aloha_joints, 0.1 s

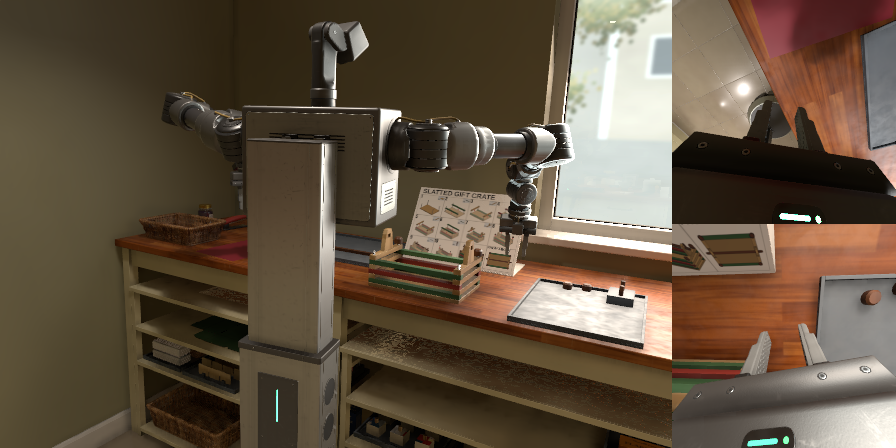R joints 94 49 -113 78 -60 1 -62, 609 -450 114, 21 1 -98, 5 -100 0, 40. L joints 119 64 -124 113 -78 8 1, 435 459 212, 0 0 -100, 70 -71 0, 33. Torso joints 877. Base. Camera -1158 -534 515, 91 37 -19, 38 -92 3
[2.081, 1.121, -2.166, 1.979, -1.367, 0.145, 0.019, 0.30, 1.635, 0.856, -1.974, 1.367, -1.044, 0.017, -1.085, 0.36, 0.877, 0.000, 0.000, 0.000]

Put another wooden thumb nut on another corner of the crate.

[2.081, 1.120, -2.166, 1.979, -1.367, 0.145, 0.019, 0.30, 1.590, 0.864, -1.975, 1.177, -1.024, 0.063, -1.083, 0.36, 0.877, 0.000, 0.000, 0.000]
